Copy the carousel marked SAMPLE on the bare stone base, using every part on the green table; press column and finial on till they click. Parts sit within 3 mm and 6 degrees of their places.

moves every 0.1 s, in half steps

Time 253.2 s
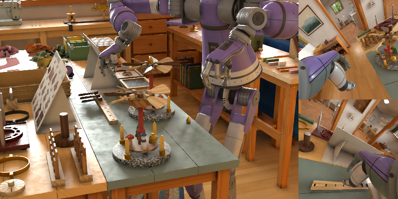C519 R452627703500600504401499517012t515528625i516565626m506544574r490540566e462558768 L551597562498600500588502548044t515483624i523424625m507424625r490460566e642557602

R467544619511566496500
R464542620511564496500
R463542622510564493500
R464540620508562493500
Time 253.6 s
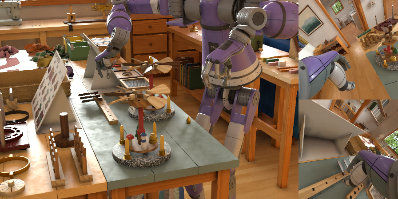C519 R445635728507599509420500560012t515528625i516565626m506544574r490540566e467560778 L551597562498600500588502548044t515483624i523424625m507424625r490460566e642557602

R465540618507558494500
R464540620507554494500
R464542620505550494500
R465544614503544495500
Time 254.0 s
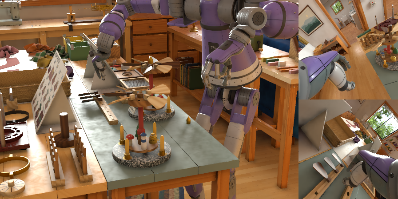C519 R437644753515598509450500587012t515528625i516565626m506544574r490540566e472559785 L551597562498600500588502548044t515483624i523424625m507424625r490460566e642557602

R467550608502538496500
R474554589503528497500
R480554566503516499500
R488546534
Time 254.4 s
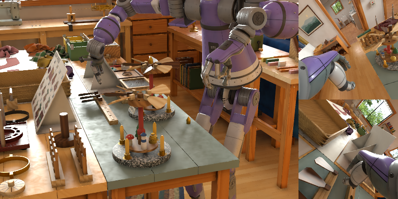C519 R432655772520598507470500595012t515528625i516565626m506544574r490540566e472560785 L551597562498600500588502548044t515483624i523424625m507424625r490460566e642557602

R494538513
R499524502
R500510500
hold
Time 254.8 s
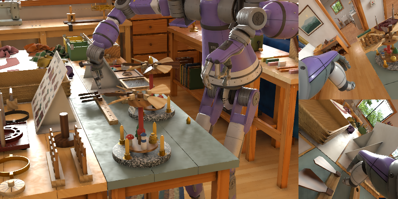C519 R431661774520598507470500595012t515528625i516565626m506544574r490540566e471562782 L551597562498600500588502548044t515483624i523424625m507424625r490460566e642557602

hold
hold
R488508497t500498500i500503500
R479516493500502500500
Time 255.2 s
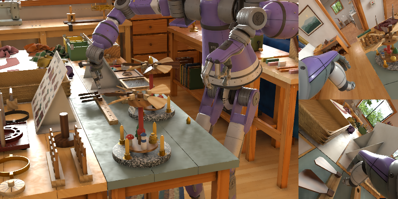C519 R430662773519598507470500595013t515527625i516567626m506544574r490540566e470562782 L552597562498600500588502548044t515483624i523424625m507424625r490460566e642557602

R475526493
R480532495
R490530498
R498524499e488506479
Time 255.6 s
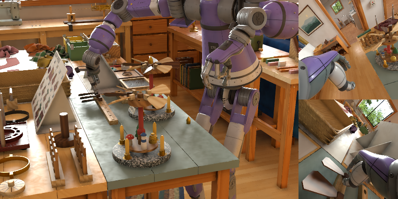C519 R427668772520598506471500596015t515526625i516568626m506544574r490540566e466565776 L551597562498600500588502548044t515483624i523424625m507424625r490460566e642557602

R500514500
hold
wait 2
Rt500507500i500493500
hold
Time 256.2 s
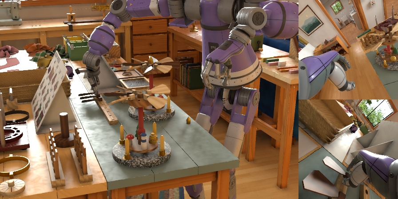C519 R426669772519598506471500596013t515527625i516567626m506544574r490540566e465565774 L551597562498600500588502548044t515483624i523424625m507424625r490460566e642557602

Ri500493500
Rt500505500i500494500
Rt500501499i500497499
Rt500508498i501490497m500500499r500500499
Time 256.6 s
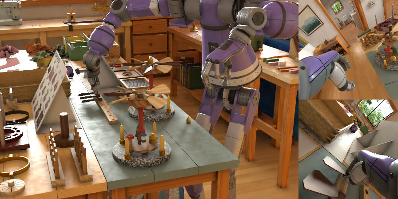C519 R427669772519598506470500596003t515533625i516559626m506544574r490540566e465565774 L551597562498600500588502548044t515483624i523424625m507424625r490460566e642557602

Rt501510497i502490496m500500497r500500497
Rt501514496i502487496
R500498500t502521492i503481492m500500497r500500497
R500484500t503527489i505475488m500500497r500500497
